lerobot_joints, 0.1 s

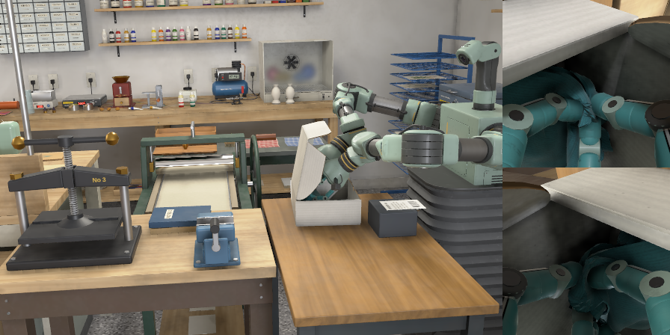R joints 106 30 -108 121 -156 80 115, 576 -65 86, 72 19 -67, -63 60 -50, 4, tips 0 -11 143, 6 5 142, -11 2 144. L joints 102 31 -105 117 -152 70 107, 585 38 81, 67 -31 -67, 72 48 50, 4, tips 0 12 144, 6 -6 142, -9 -2 143. Torso joints 266. Base. Camera 870 1631 622, -7 -96 -27, -100 8 -3
{"right_j1.pos": 105.6, "right_j2.pos": 30.5, "right_j3.pos": -107.9, "right_j4.pos": 121.0, "right_j5.pos": -156.3, "right_j6.pos": 79.6, "right_j7.pos": 115.1, "right_grip.pos": 3, "right_thumb_x.pos": 0.0, "right_thumb_y.pos": -10.9, "right_thumb_z.pos": 143.1, "right_index_x.pos": 6.1, "right_index_y.pos": 5.3, "right_index_z.pos": 141.6, "right_middle_x.pos": -10.5, "right_middle_y.pos": 1.9, "right_middle_z.pos": 143.9, "left_j1.pos": 102.2, "left_j2.pos": 30.8, "left_j3.pos": -104.9, "left_j4.pos": 116.9, "left_j5.pos": -151.9, "left_j6.pos": 69.7, "left_j7.pos": 106.7, "left_grip.pos": 3, "left_thumb_x.pos": 0.0, "left_thumb_y.pos": 12.0, "left_thumb_z.pos": 144.1, "left_index_x.pos": 6.0, "left_index_y.pos": -6.0, "left_index_z.pos": 142.4, "left_middle_x.pos": -9.2, "left_middle_y.pos": -1.6, "left_middle_z.pos": 142.8, "t1.pos": 266.3, "forward.pos": 0.0, "left.pos": 0.0, "turn_left.pos": 0.0}

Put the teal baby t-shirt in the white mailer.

{"right_j1.pos": 106.3, "right_j2.pos": 30.6, "right_j3.pos": -107.1, "right_j4.pos": 121.2, "right_j5.pos": -153.3, "right_j6.pos": 79.8, "right_j7.pos": 114.2, "right_grip.pos": 8, "right_thumb_x.pos": 0.0, "right_thumb_y.pos": 6.4, "right_thumb_z.pos": 132.3, "right_index_x.pos": -14.2, "right_index_y.pos": -8.1, "right_index_z.pos": 125.2, "right_middle_x.pos": 15.7, "right_middle_y.pos": -8.7, "right_middle_z.pos": 124.0, "left_j1.pos": 103.4, "left_j2.pos": 30.8, "left_j3.pos": -104.7, "left_j4.pos": 117.3, "left_j5.pos": -148.9, "left_j6.pos": 70.4, "left_j7.pos": 105.5, "left_grip.pos": 8, "left_thumb_x.pos": 0.0, "left_thumb_y.pos": -7.8, "left_thumb_z.pos": 131.9, "left_index_x.pos": -14.9, "left_index_y.pos": 8.7, "left_index_z.pos": 124.9, "left_middle_x.pos": 14.6, "left_middle_y.pos": 8.5, "left_middle_z.pos": 125.2, "t1.pos": 266.3, "forward.pos": 0.0, "left.pos": 0.1, "turn_left.pos": 0.0}
